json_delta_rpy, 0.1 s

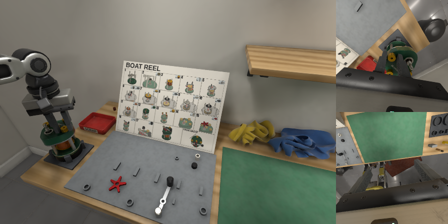R 370 -330 362, 0 0 -100, 0 -100 0, 110. L 435 433 137, 0 0 -100, -51 86 0, 26. Base. Head 13 36. Camera 125 20 481, 79 18 -58, 23 -97 0

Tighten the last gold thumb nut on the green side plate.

{"left": {"position": {"x": 0.6, "y": -0.2, "z": -1.0}, "rotation": {"roll": -0.1, "pitch": 0.0, "yaw": 12.8}}}
